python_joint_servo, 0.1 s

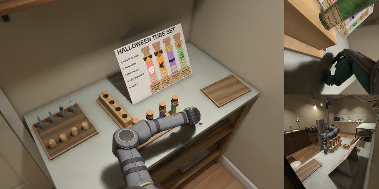R joints 6 92 -80 93 -53 -49 99, 358 -473 1, -17 -26 -95, 77 -63 4, 14, tips 14 21 91, 14 58 91, 5 36 62. Torso joints 593. Base. Camera -68 138 960, 55 -39 -74, -57 -82 0
arm.servo_j([0.104, 1.613, -1.388, 1.619, -0.929, -0.863, 1.727])
arm.gripper.move(0.014)
arm.move_thumb(0.014, 0.021, 0.091)
arm.move_index(0.014, 0.058, 0.091)
arm.move_middle(0.005, 0.036, 0.062)
torso.move(0.593)
base.move(0.000, 0.000, 0.000)

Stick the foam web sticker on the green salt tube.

arm.servo_j([0.141, 1.565, -1.384, 1.622, -0.938, -0.913, 1.749])
arm.move_thumb(0.015, 0.021, 0.090)
